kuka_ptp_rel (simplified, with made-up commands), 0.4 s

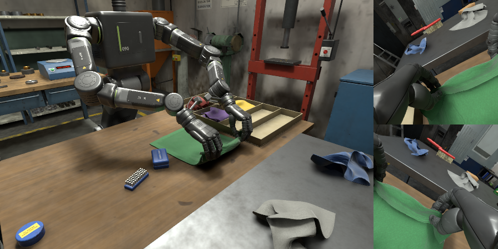R joints 53 19 -68 65 17 -41 63, 652 -81 854, 24 17 -96, 97 0 24, 1, tips 18 43 122, 23 59 126, 4 58 125, -13 53 121, -27 54 109. L joints 64 21 -89 64 22 -37 79, 655 81 854, 24 -17 -96, -97 0 -24, 3, tips 17 -42 122, 21 -60 126, 4 -60 126, -13 -54 122, -28 -55 109. Torso joints 370. Base. Camera 1051 -616 1272, -64 64 -42, 71 70 -2

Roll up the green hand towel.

R: PTP_REL {A1 -9.58, A2 1.89, A3 5.26, A4 7.79, A5 -25.29, A6 2.86, A7 12.70}
R: GRIP(0.0)
R: SET_little({little_x 0.0, little_y -0.9, little_z 0.0})
L: PTP_REL {A1 -8.73, A2 2.95, A3 5.39, A4 7.78, A5 -28.88, A6 -2.67, A7 15.56}
L: GRIP(0.0)
L: SET_thumb({thumb_x 0.1, thumb_y -5.9, thumb_z -3.8})
L: SET_index({index_x 0.3, index_y 3.9, index_z -2.0})
L: SET_middle({middle_x -0.4, middle_y 2.0, middle_z -0.7})
L: SET_ring({ring_x 0.0, ring_y 1.5, ring_z 0.1})
SET_torso({t1 0.8})
